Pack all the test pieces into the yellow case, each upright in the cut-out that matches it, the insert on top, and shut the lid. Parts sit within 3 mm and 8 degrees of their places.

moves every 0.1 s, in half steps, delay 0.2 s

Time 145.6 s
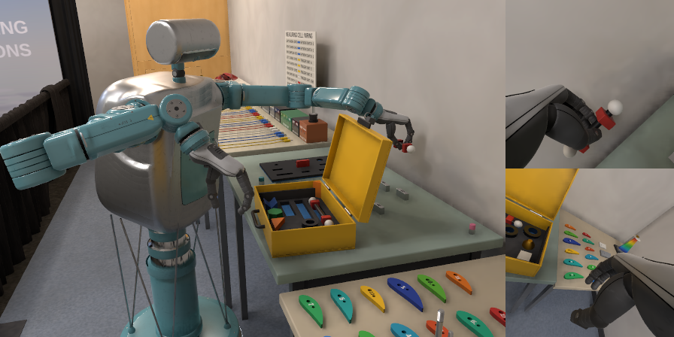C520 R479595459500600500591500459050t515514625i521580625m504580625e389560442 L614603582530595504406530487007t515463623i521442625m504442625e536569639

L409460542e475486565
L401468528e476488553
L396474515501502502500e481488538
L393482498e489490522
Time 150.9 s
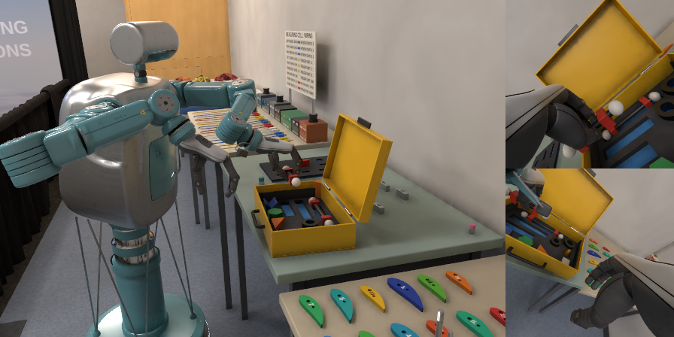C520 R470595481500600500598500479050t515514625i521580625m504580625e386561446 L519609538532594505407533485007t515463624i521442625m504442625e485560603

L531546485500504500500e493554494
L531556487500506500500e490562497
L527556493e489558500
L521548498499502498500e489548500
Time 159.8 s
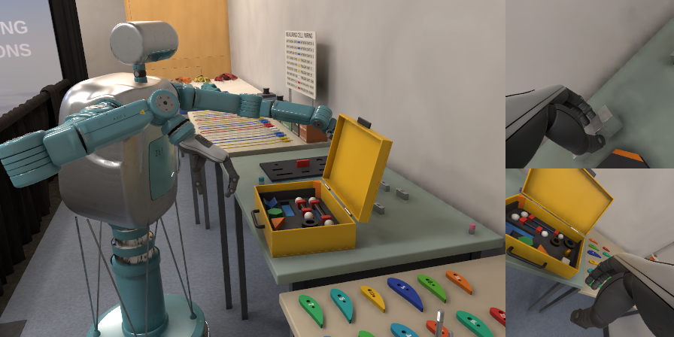C520 R470595481500600500598500479050t515514625i521580625m504580625e386560446 L589632630515599502402516485029t515475625i521431625m504431625e491579655

Li500505500m500505500
Lt500499500i500502499m500501499
Lt501487497i499508497m500504498
Lt502475493i499514495m501507497
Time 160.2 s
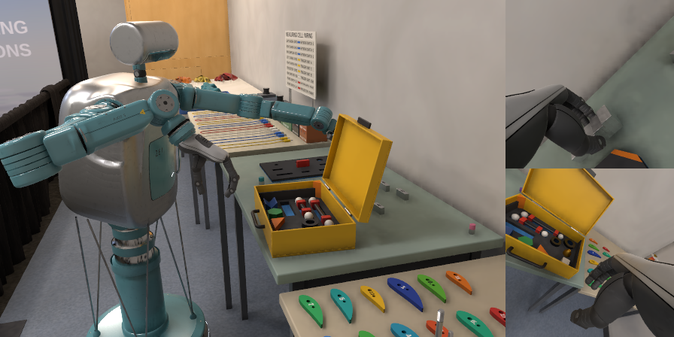C520 R470595481500600500598500479050t515514625i521580625m504580625e386560446 L589633630515599502402516485027t515477625i521435626m504435626e491579654

Lt503468489i499519493m501510496
L500500500t503470489i499519493
Lt503470489i499520493m500511496
hold
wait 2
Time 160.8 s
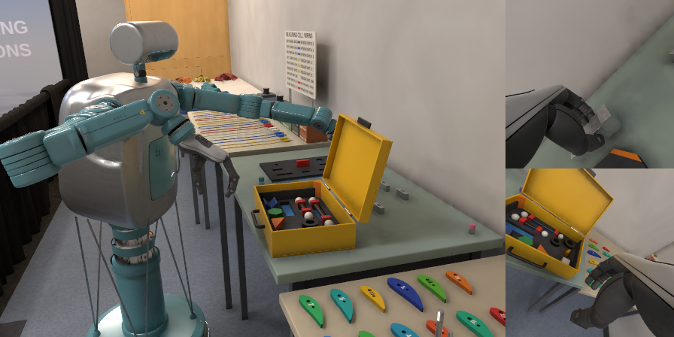C520 R470595481500600500598500479050t515514625i521580625m504580625e386560446 L589633630515599502402516485023t515473624i521436625m504436625e491580654

hold
L500494500
L500484500
L499468498e503480512
L497454497e502472514
L491436493500496500500
L487422488500494500500
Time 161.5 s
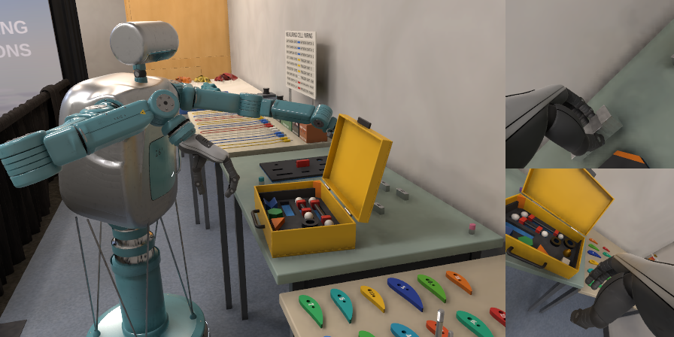C520 R470595481500600500598500479050t515514625i521580625m504580625e386561446 L589630630515599502402516485022t515474624i521437625m504436625e491578655

L477416477501490497500
L466414464501486497500
L453422448501484497500
L445436434502484499500
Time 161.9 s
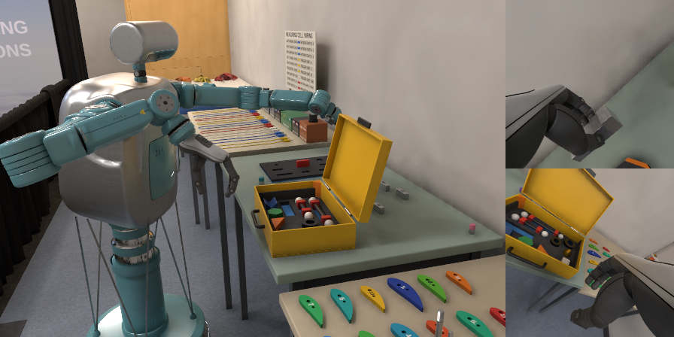C520 R470595481500600500598500479050t515514625i521580625m504580625e386560446 L586615627516599503403517481022t515474624i521437625m504436625e491571659

L440456423502488499500e508476477
L439468415500492500500e510480468
L438480413501494502500e509488459
L437486411501494502500e509492453
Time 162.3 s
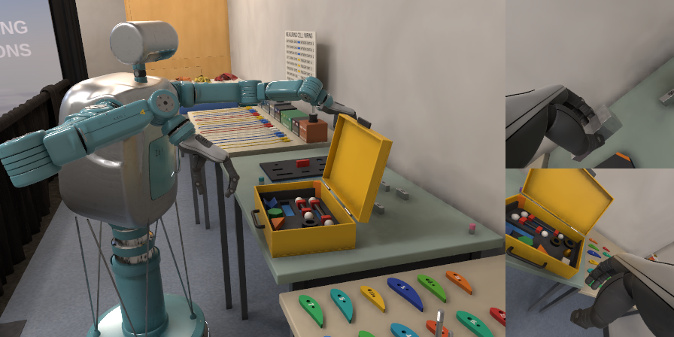C520 R470595481500600500598500479050t515514625i521580625m504580625e386560446 L575601615518598506406519471022t515474624i521437625m504436625e492566657

L435490410e508494451
L434494413e507496449
L433498415e504498446
L429500417e502500443
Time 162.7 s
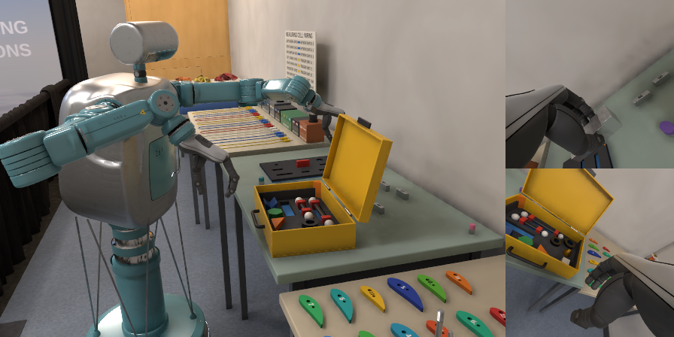C520 R470595481500600500598500479050t515514625i521580625m504580625e386561446 L562598596517598507407519467022t515474624i521437625m504436625e494564649

L425504418503502501500e501504444
L425506423e499506444
L424508425502504499500e497494445
L421510424499506498500e494474444
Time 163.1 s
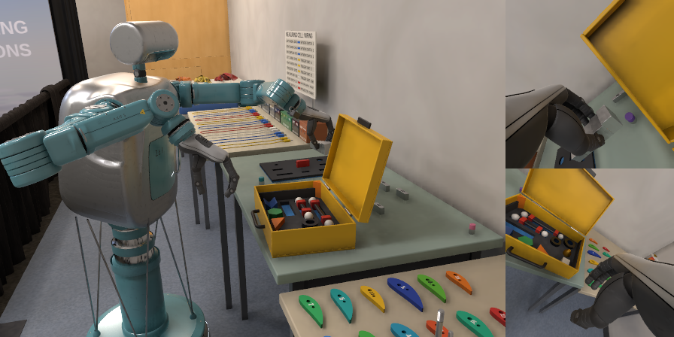C520 R470595481500600500598500479050t515514625i521580625m504580625e386561446 L549598581517598507407519467022t515474624i521437625m504436625e494564637

L423512423500508500500e490458439
L428516424502508499500e486466434
L436520418502512499500e482488430
L445524414501516502500e480508430
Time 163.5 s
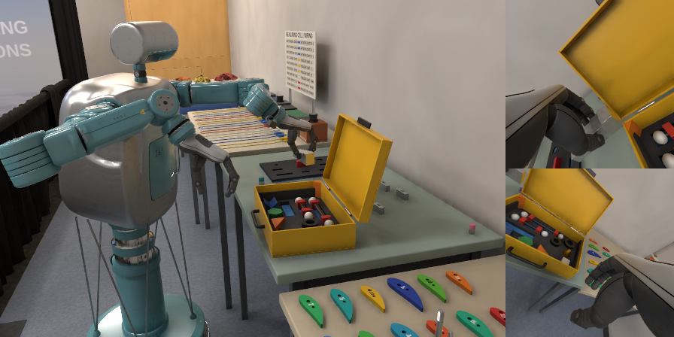C520 R470595481500600500598500479050t515514625i521580625m504580625e386561446 L530601563519598507406520471022t515474624i521437625m504436625e493560625

L460532419501518502500
L473546429500516500500
L484558446498512501500
L492566464498508501500
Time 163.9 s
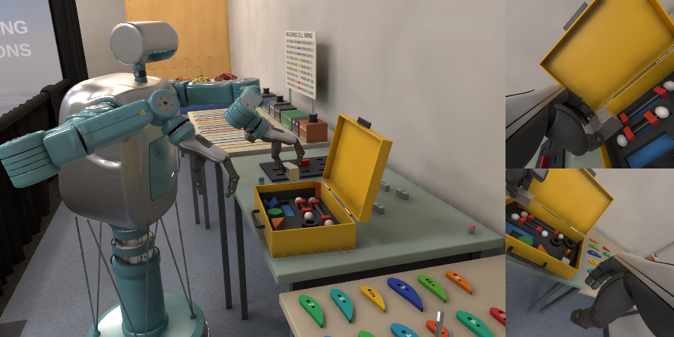C520 R470595481500600500598500479050t515514625i521580625m504580625e386561446 L519605547519598506404520480022t515474624i521437625m504436625e489560611

L497562482500506500500e491550489
L499550492e492552497
L499534498
L500520500
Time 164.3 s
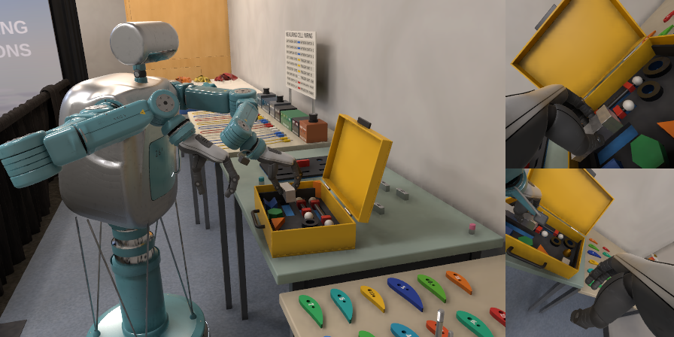C520 R470595481500600500598500479050t515514625i521580625m504580625e386561446 L516620537519598505403520488022t515474624i521437625m504436625e486569604

L500508500
L500502500
hold
hold
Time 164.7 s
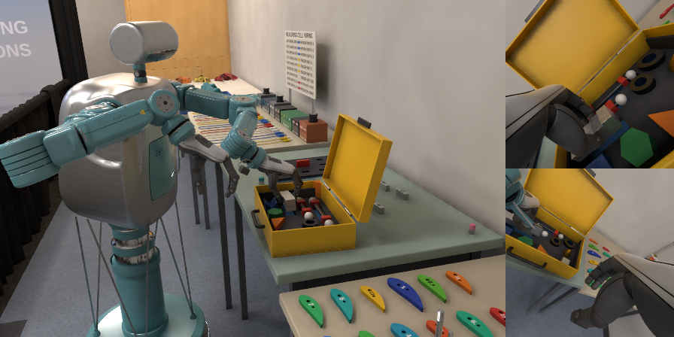C520 R470595481500600500598500479050t515514625i521580625m504580625e386561446 L516625536520598505403520488022t515474624i521437625m504436625e485574604

L500508500
L502514499499500503500e496518502
L501516497e496524502
L502510499500500500500e496518502
L500504496
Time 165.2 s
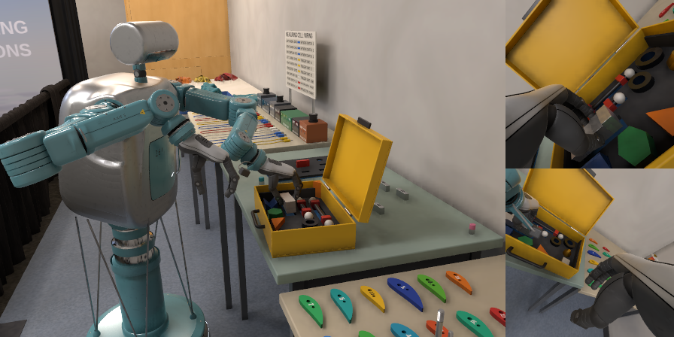C520 R470595481500600500598500479050t515514625i521580625m504580625e386560446 L516627536519598504403519488022t515474624i521437625m504436625e484576604

L501500491
L499502492497500499500
L499502498496500500500
L494502502496502500500
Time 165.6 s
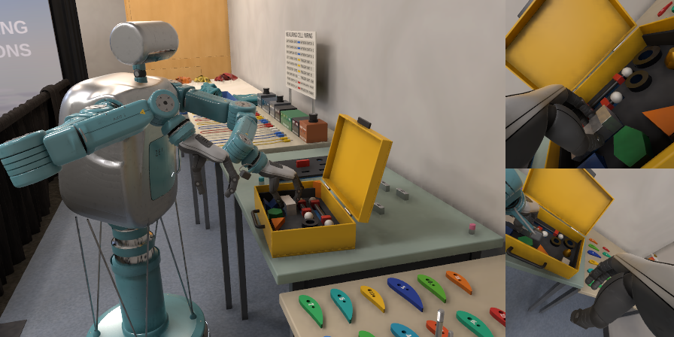C520 R470595481500600500598500479050t515514625i521580625m504580625e386560446 L517628535519598504403519488022t515474624i521437625m504436625e483578603

L492500501498502501500
L494502500500500504500
L498502501499500509500
L501502502498500512500
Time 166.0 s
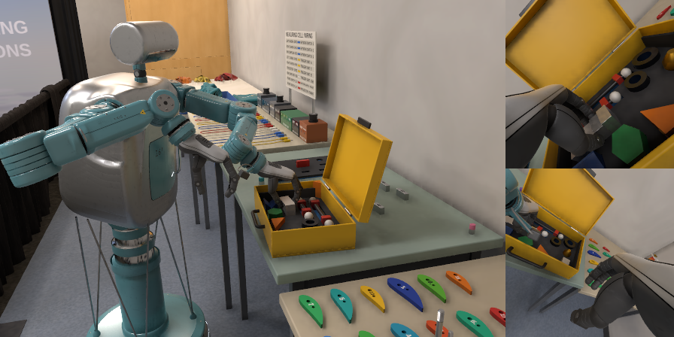C520 R470595481500600500598500479050t515514625i521580625m504580625e386560446 L516628535519598502403519489022t515474624i521437625m504436625e484579605

L501504502498500512500
L503508501
L502510499
L502508499
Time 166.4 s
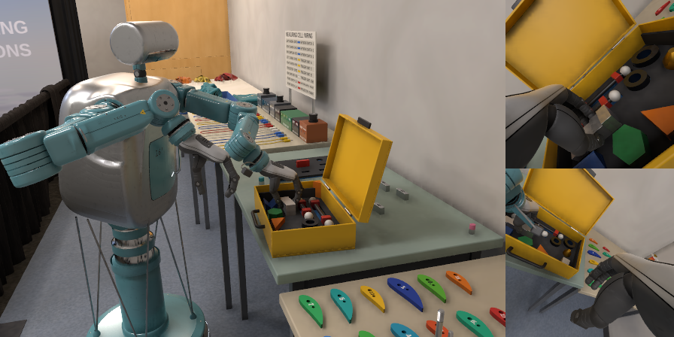C520 R470595481500600500598500479050t515514625i521580625m504580625e386560446 L516629535513599501402513488022t515473624i521437625m504436625e484579605

hold
hold
L501502502t502484496i499510497m500505498
Lt499500500i500501500m500501500
Lt500501500i500499500m500499500
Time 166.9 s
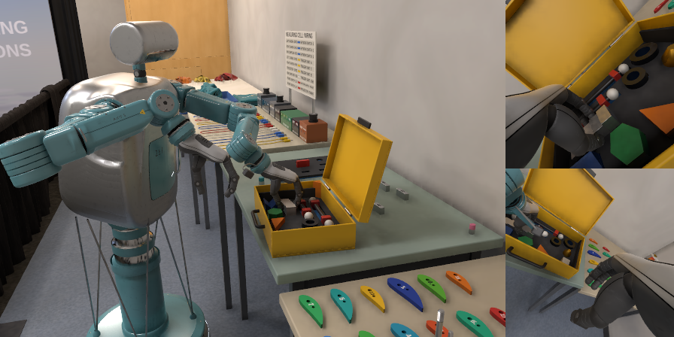C520 R470595481500600500598500479050t515514625i521580625m504580625e386560446 L517630535512599501401512488022t515474624i521437625m504436625e484580605

Lt500502500i500499500m500498500
Lt500502500i500498500m500498500
L500500500t500503500i500498500m500497500
L500496500t500505500i500496500m500495500
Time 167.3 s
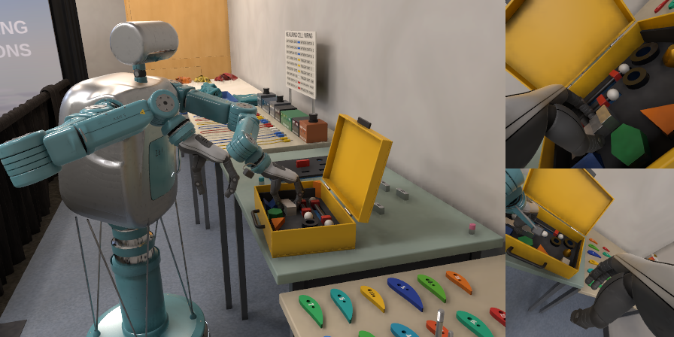C520 R470595481500600500598500479050t515514625i521580625m504580625e386560446 L517630535512599501401512488026t515475624i521434626m504435625e484580605

L500490500t499506500i500498500m500495500
L500478500t500503500m500496500
L502466499t500499500i500499500m500499500
L501454497t500497500m500501500
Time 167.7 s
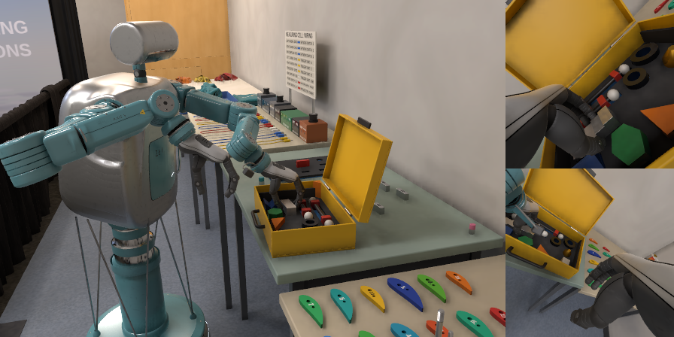C520 R470595481500600500598500479050t515514625i521580625m504580625e386560446 L517630535512599501401512488034t515479624i521431626m504430625e484579605

L501448497
L503452497t500498500
L503460497e503472497
L502472499e504472498
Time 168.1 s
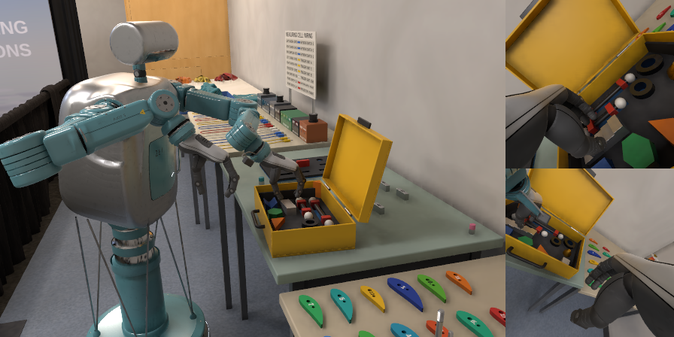C520 R470595481500600500598500479050t515514625i521580625m504580625e386560446 L517622535512599501401512488034t515478624i521430626m504430625e485575605

L502484499e502478499
L502492499
hold
hold
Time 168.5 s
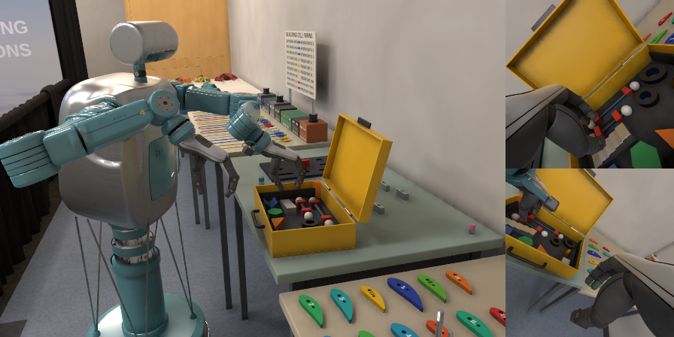C520 R470595481500600500598500479050t515514625i521580625m504580625e386560446 L518614535512599501401512488032t515477624i521430626m504430625e486570605

L502500506500502500500t500499500
L503498512500506500500
L506496519500512500500
L508496529500516500500
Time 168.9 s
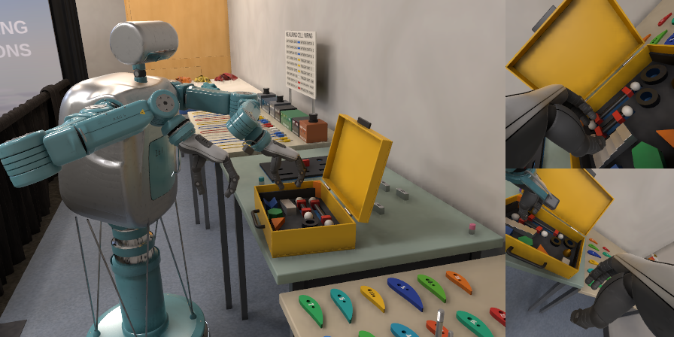C520 R470595481500600500598500479050t515514625i521580625m504580625e386560446 L518614535512599501401512489032t515476624i521430626m504430625e486570605

L514496544500522500500
L517498558499526503500
L520504576500530504500e525498609
L522508590500534506500e519498626
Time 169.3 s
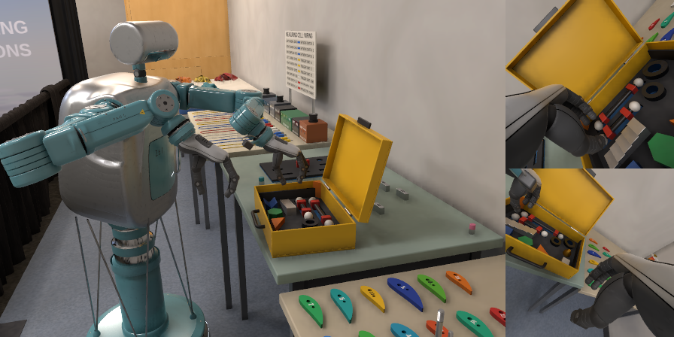C520 R470595481500600500598500479050t515514625i521580625m504580625e385560446 L520613543512599499401512503031t515476624i521430626m504430625e490570615

L521510599500538506500e508502635
L520512602500538506500e495504634
L520512602502538506500e482502629
L520512600502538504500e472500622
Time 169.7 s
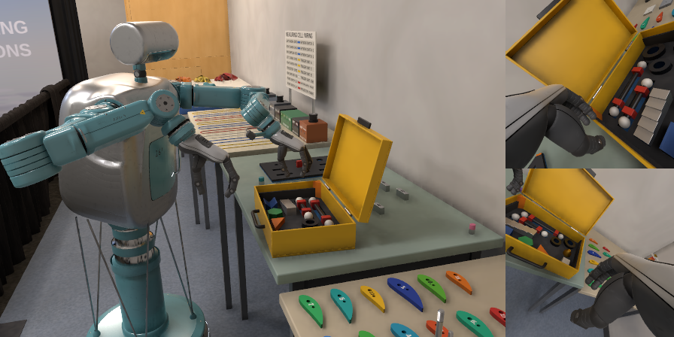C520 R470595481500600500598500479050t515514625i521580625m504580625e385561446 L524615559508600497403509525031t515476624i521430626m504430625e494570641

L520514602502536504500e465498614
L520514602502536504500e458496604
L520512602502538504500e454494593
L520512602502538504500e453492580
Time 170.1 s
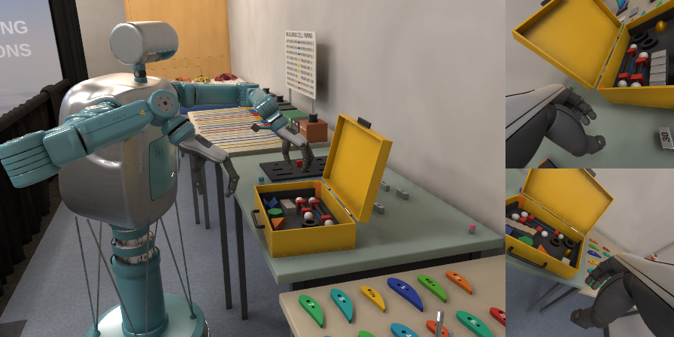C520 R470595481500600500598500479050t515514625i521580625m504580625e385561446 L528617581505600497414506550031t515476624i521430626m504430625e489570667

L520512600503538503500
L520508596503538501500
L518506590503538501500
L516504586503538501500
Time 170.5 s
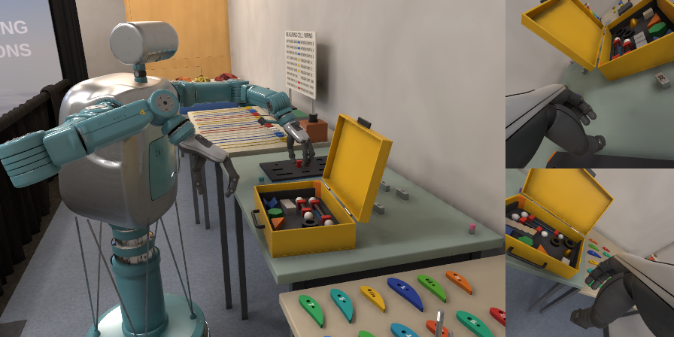C520 R470595481500600500598500479050t515514625i521580625m504580625e385561446 L532620605501600497433503574031t515476624i521430626m504430625e479569684

L516502582503538501500
L517500577503538501500
L513502568503536501500
L511506558502530499500
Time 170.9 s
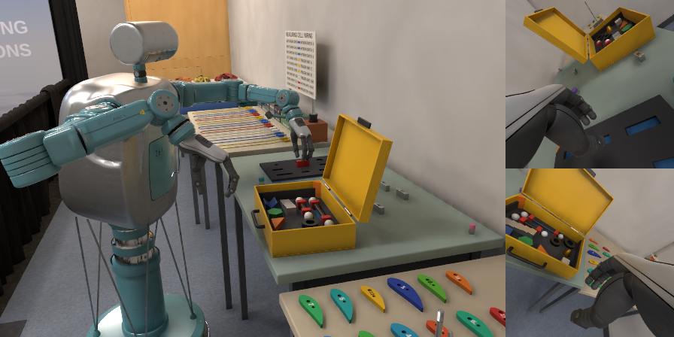C520 R470595481500600500598500479050t515514625i521580625m504580625e386561446 L536621623500600498456502590031t515476624i521430626m504430625e473569691

L508512546502524499500
L506516536502520499500
L505518522
L502516510503504501500
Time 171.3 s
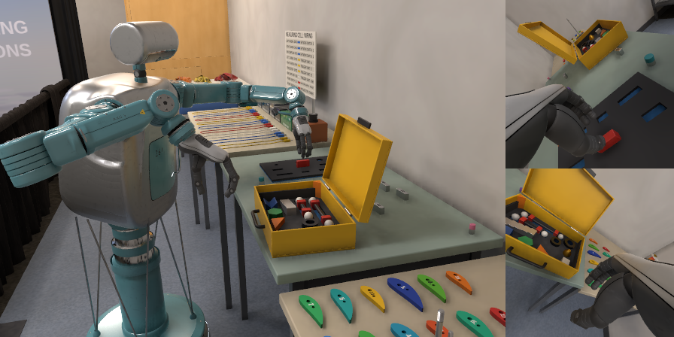C520 R470595481500600500598500479050t515514625i521580625m504580625e386561446 L538622634500600499473501596031t515476624i521430626m504430625e472571692

L501510502
L500502500500500500500
L500500500
hold
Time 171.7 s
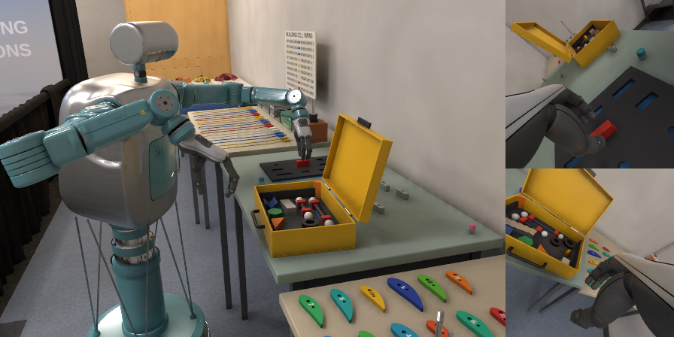C520 R470595481500600500598500479050t515514625i521580625m504580625e386561446 L539625637500600500479500598031t515476624i521430626m504430625e473572691

hold
L502510499500502500500t500496500i500507499m500505500
L502520499502502499500e505500496
L502526499t500496500i500506500m500505500
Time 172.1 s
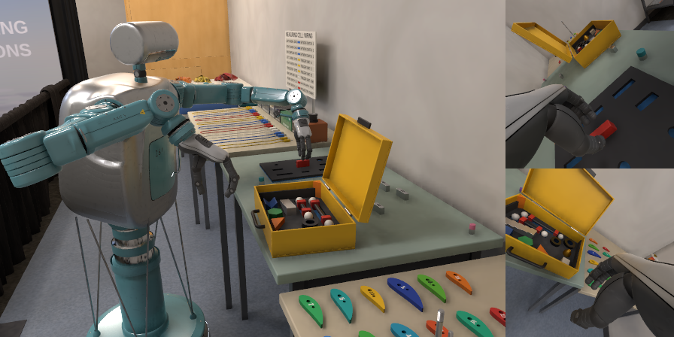C520 R470595481500600500598500479050t515514625i521580625m504580625e386561446 L539625637500600499479500598031t515476624i521430626m504430625e473572691

L502524499t500496500i500504500m500505500
L500522500i500504500m500505500
L500514500t500496500i500505500m500505500
Lt500496500i500505500m500505500
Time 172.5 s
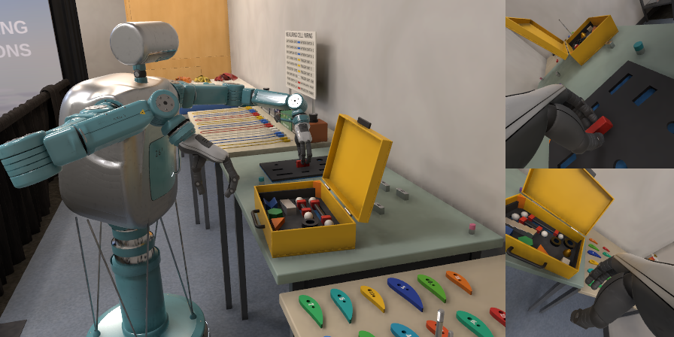C520 R470595481500600500598500479050t515514625i521580625m504580625e386561446 L539630637500600500479500598018t515471624i521438625m504437625e473573690

Lt500496500i500499500m500506500
Lt500496500m500500499
Lt500495498i499506498m500502498
Lt501485495i499513496m501506497
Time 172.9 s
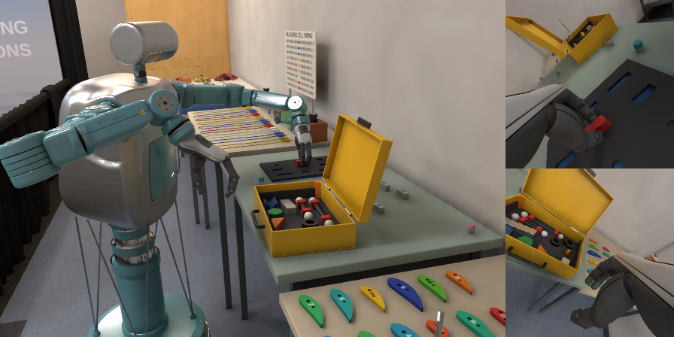C520 R470595481500600500598500479050t515514625i521580625m504580625e386561446 L539631636500600500480500598012t515467625i521440626m504441626e473574690

L500502500t503476490i499519493m501511495
Lt503474489i499519492m501511495
hold
Lm500510496
L498498501
L498492501
L499480498
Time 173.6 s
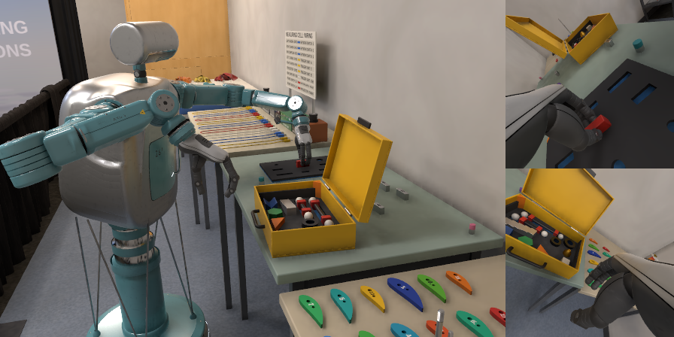C520 R470595481500600500598500479050t515514625i521580625m504580625e386561446 L539631637500600500479500598008t515465624i521442625m505442625e473574690

L498464494500498500500
L492450486500494500500
L487438475500488500500
L479434459502480499500
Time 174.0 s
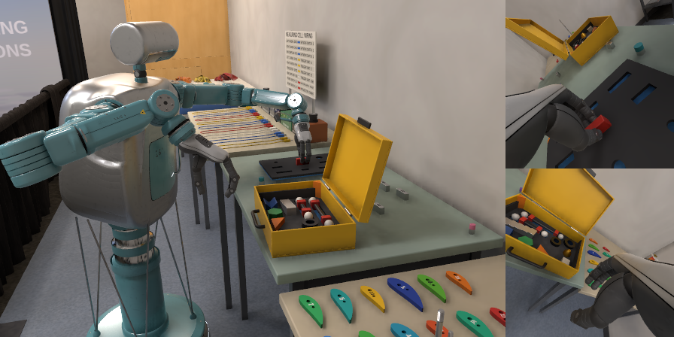C520 R470595481500600500598500479050t515514625i521580625m504580625e386561446 L539628636500600500479500598008t515465624i521442625m504442625e473573691

L469436441502472499500
L462446429503468501500e496470506
L457456421501466502500e507470495
L452466414501464502500
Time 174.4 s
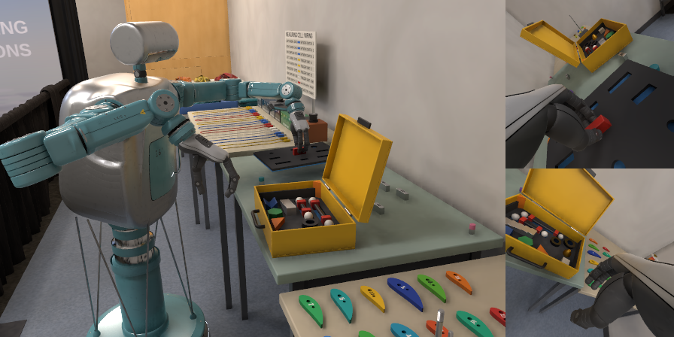C520 R470595481500600500598500479050t515514625i521580625m504580625e386561446 L534615628501600502466499594008t515465624i521442625m504442625e471568693

L448476411503464501500
L452484414503464501500
L457486416503464501500
L463490420501464502500
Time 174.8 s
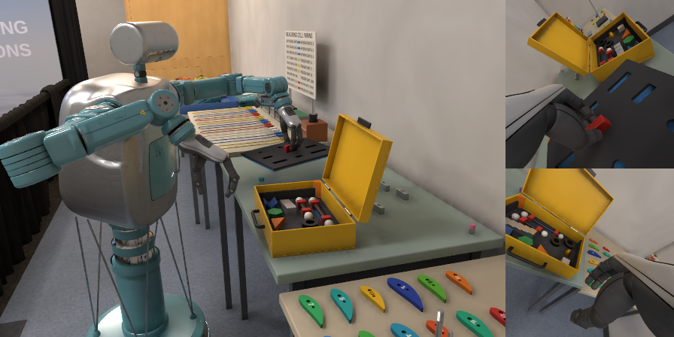C520 R470595481500600500598500479050t515514625i521580625m504580625e386561446 L524608611499600504443496582008t515465624i521442625m504442625e474563690

L467494420501464502500
L471500425500466500500e543488426
L476508430497470499500e537492426
L476514441497476499500
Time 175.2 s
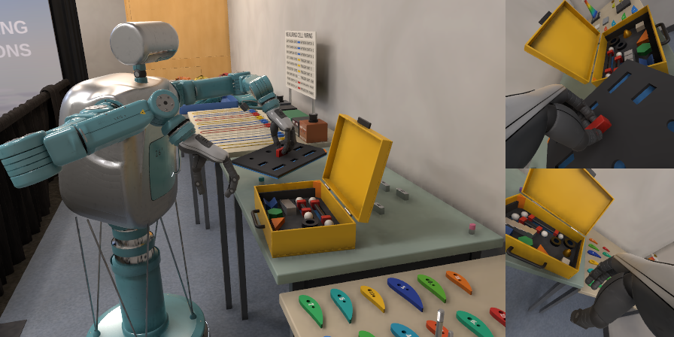C520 R470595481500600500598500479050t515514625i521580625m504580625e386561446 L516606593497600505424495565008t515465624i521442625m504442625e483561679

L478514453497480499500
L484506466497486497500
L487498479497492497500
L491494493499496498500
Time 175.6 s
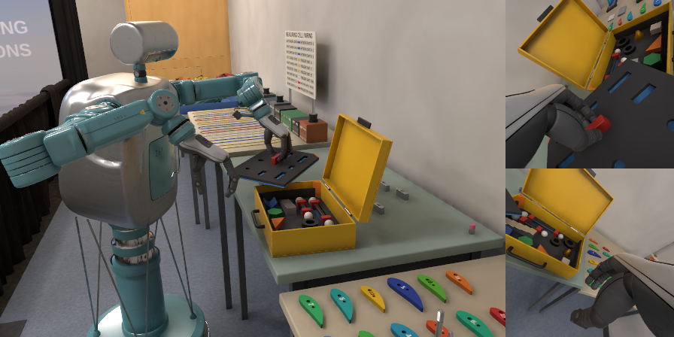C520 R470595481500600500598500479050t515514625i521580625m504580625e386561446 L511609581498600504413496549008t515465624i521442625m504442625e490560665

L495496498
hold
L500498500
hold
